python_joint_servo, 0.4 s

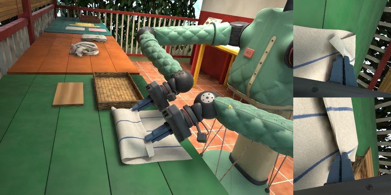R joints 83 19 -99 111 -157 90 10, 777 111 844, 84 -3 -54, 54 -2 84, 2. L joints 59 63 -71 124 21 -62 -20, 785 299 846, 84 -3 -54, 54 -2 84, 2. Torso joints 555. Camera 986 750 1226, -32 -84 -44, -95 31 11
right.servo_j([1.451, 0.328, -1.722, 1.943, -2.746, 1.577, 0.174])
right.gripper.move(0.002)
left.servo_j([1.034, 1.107, -1.241, 2.168, 0.372, -1.085, -0.346])
left.gripper.move(0.002)
torso.move(0.555)

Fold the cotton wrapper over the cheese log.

right.servo_j([1.451, 0.328, -1.722, 1.945, -2.745, 1.579, 0.174])
right.gripper.move(0.022)
left.servo_j([1.034, 1.109, -1.240, 2.168, 0.375, -1.083, -0.347])
left.gripper.move(0.022)
